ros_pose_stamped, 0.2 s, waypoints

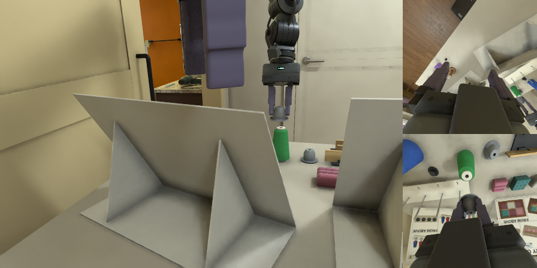R 33 -453 160, 19 32 -93, -87 49 -1, 31. L 319 -26 330, 0 0 -100, 0 -100 0, 94. Base. Camera 382 242 355, -18 -93 -31, -98 21 -6
right_pose: {position: {x: 0.0332, y: -0.4533, z: 0.1599}, orientation: {x: -0.498, y: 0.846, z: 0.093, w: 0.166}}
right_gripper: {position: 0.0305}
left_pose: {position: {x: 0.3193, y: -0.0258, z: 0.3302}, orientation: {x: -1.000, y: 0.000, z: 0.000, w: 0.000}}
left_gripper: {position: 0.0940}
base: {forward: 0.0000, left: 0.0000, turn_left: 0.000}

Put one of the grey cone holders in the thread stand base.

right_pose: {position: {x: 0.0757, y: -0.4310, z: 0.1718}, orientation: {x: -0.482, y: 0.855, z: 0.094, w: 0.169}}
right_gripper: {position: 0.0000}
base: {forward: -0.0001, left: 0.0001, turn_left: 0.000}
